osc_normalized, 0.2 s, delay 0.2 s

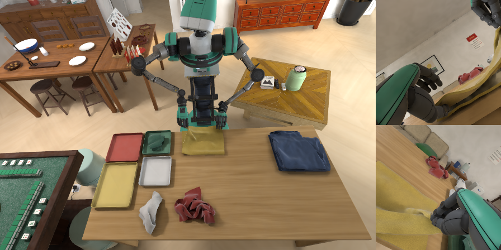R 515 -129 115, 26 2 -97, 97 3 26, 0, tips 16 45 124, 22 48 125, 4 52 127, -13 47 122, -28 49 110. L 492 93 43, 86 -18 -47, -46 9 -88, 40, tips 15 -20 124, 21 -74 126, 4 -75 125, -12 -74 122, -27 -76 110. Base. Camera 1280 -20 1108, -61 -8 -79, -1 100 -9

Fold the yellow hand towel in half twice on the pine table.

[0.000, 0.000, 0.000, 0.000, 0.000, 0.000, 1.00, 0.000, 0.000, 0.000, 0.000, 0.000, 0.000, 0.000, 0.000, 0.000, 0.000, 0.000, 0.000, 0.000, 0.000, 0.000, -0.007, 0.026, 0.003, 0.000, 0.000, 0.000, 0.17, 0.000, 0.000, 0.000, 0.000, 0.000, 0.000, 0.000, 0.000, 0.000, 0.000, 0.000, 0.000, 0.000, 0.000, 0.000, 0.000, 0.000, 0.000]
